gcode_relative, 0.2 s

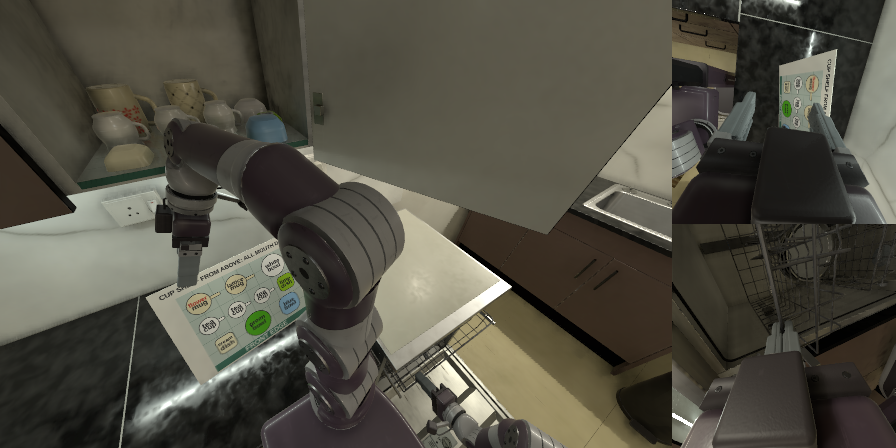R 374 148 679, 4 92 -39, -1 -39 -92, 5. L -122 452 1292, -41 0 -91, 2 100 -1, 78. Base. Head 60 40. Camera -17 75 1618, 38 66 -64, 87 -50 0

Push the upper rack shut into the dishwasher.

T1 G91 G1 X0.2 Y39.6 Z0.0 A0.0 B0.0 C0.0 S0.0
